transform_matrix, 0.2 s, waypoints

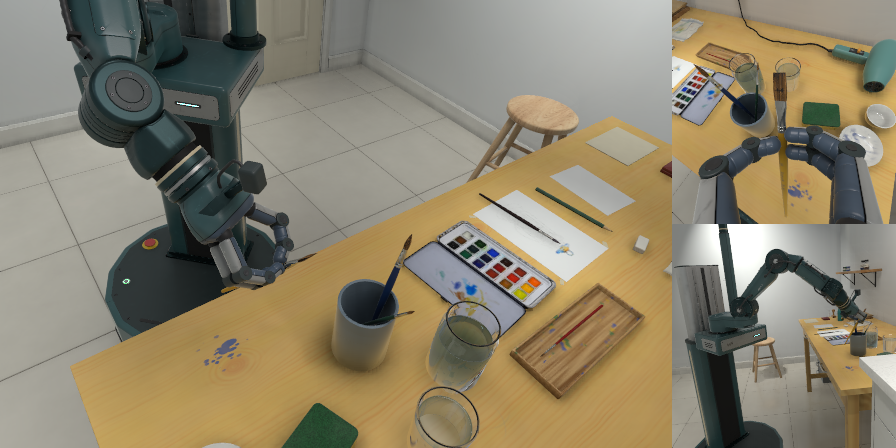R 549 377 199, 17 73 -67, 96 -27 -5, 3, tips 0 -10 108, 10 7 109, -10 7 109. Camera 879 453 582, -74 -5 -67, -15 99 9
matrix: 0.215 0.962 0.166 0.549 0.634 -0.267 0.726 0.377 0.743 -0.051 -0.667 0.199; gripper: 0.003; thumb: 0.000 -0.010 0.108; index: 0.010 0.007 0.109; middle: -0.010 0.007 0.109

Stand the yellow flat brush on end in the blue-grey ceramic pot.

matrix: 0.212 0.959 0.189 0.547 0.480 -0.271 0.834 0.394 0.851 -0.086 -0.518 0.224; gripper: 0.000; thumb: 0.000 -0.008 0.106; index: 0.010 0.005 0.108; middle: -0.010 0.005 0.108
